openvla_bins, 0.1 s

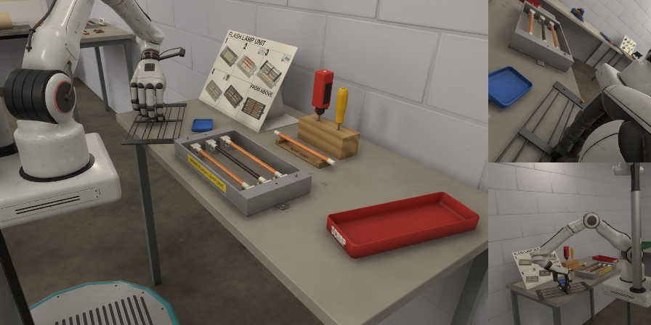R -302 -166 1380, 1 94 35, 10 35 -93, 8, tips 22 52 176, 29 81 178, 5 81 178, -18 75 173, -39 78 155. Base. Camera 506, 0 -89 -46

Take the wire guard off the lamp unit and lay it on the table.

128 123 126 128 128 128 0 128 121 130 128 133 130 128 131 129 128 128 128 128 128 128 128 128 128
